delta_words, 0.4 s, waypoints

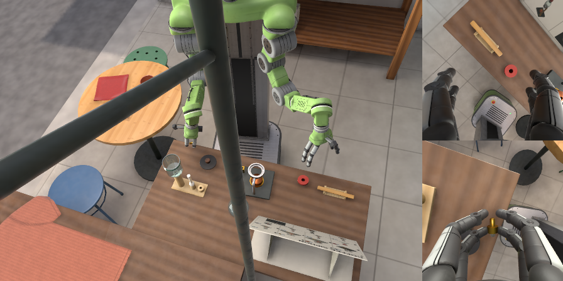R -297 1454 960, -21 98 0, 0 0 100, 12, tips 19 -14 147, 18 13 147, -18 15 147, -18 -16 147. L 303 1373 786, 5 95 -30, -91 -8 -42, 126, tips 18 74 147, 18 -74 147, -18 -74 147, -18 74 147. Base. Camera 2273, -11 83 55, 99 13 0

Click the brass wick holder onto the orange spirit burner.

R right 1 up 1 away 1 tipaway 0 open 1t500500500i500500500m500465480r500536479 L right 2 away 1 tipaway 0 B500500500
